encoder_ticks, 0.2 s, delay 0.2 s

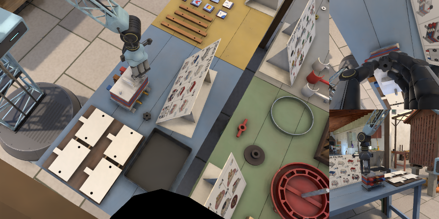R joints -25 44 2 96 -2 40 54, 693 315 141, 0 0 -100, 90 -44 0, 33, tips 0 -26 175, 30 20 177, 0 30 178, -30 21 177. Torso joints 580. Base. Camera 1105 -265 1222, -16 38 -91, 89 45 3
1765,2547,2073,3139,2020,2508,2666,33,0,-26,175,30,20,177,0,30,178,-30,21,177,580,0,0,2048

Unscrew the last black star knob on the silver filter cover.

1873,2560,2224,3136,1863,2524,2228,16,0,-14,171,30,16,175,0,16,175,-30,17,175,580,0,0,2048
